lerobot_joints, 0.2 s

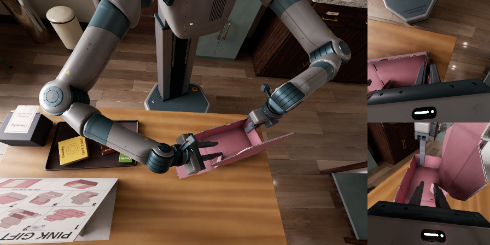R joints 50 53 -63 100 -63 49 -63, 591 -139 868, 8 86 -50, 100 -10 0, 32. L joints 73 23 -82 103 74 -95 74, 564 59 837, 0 1 -100, 8 100 1, 8. Torso joints 679. Base. Camera 683 -393 1482, -36 26 -90, 40 91 11
{"right_j1.pos": 50.2, "right_j2.pos": 52.8, "right_j3.pos": -62.8, "right_j4.pos": 100.2, "right_j5.pos": -63.3, "right_j6.pos": 49.1, "right_j7.pos": -63.1, "right_grip.pos": 25, "left_j1.pos": 72.7, "left_j2.pos": 23.4, "left_j3.pos": -81.8, "left_j4.pos": 103.3, "left_j5.pos": 74.3, "left_j6.pos": -95.1, "left_j7.pos": 73.5, "left_grip.pos": 6, "t1.pos": 678.9, "forward.pos": 0.0, "left.pos": 0.0, "turn_left.pos": 0.0}

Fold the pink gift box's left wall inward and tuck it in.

{"right_j1.pos": 52.9, "right_j2.pos": 55.7, "right_j3.pos": -64.1, "right_j4.pos": 108.0, "right_j5.pos": -67.6, "right_j6.pos": 46.2, "right_j7.pos": -53.4, "right_grip.pos": 25, "left_j1.pos": 72.8, "left_j2.pos": 22.5, "left_j3.pos": -82.7, "left_j4.pos": 102.4, "left_j5.pos": 74.0, "left_j6.pos": -96.2, "left_j7.pos": 74.1, "left_grip.pos": 0, "t1.pos": 678.5, "forward.pos": 0.1, "left.pos": -0.1, "turn_left.pos": 0.0}
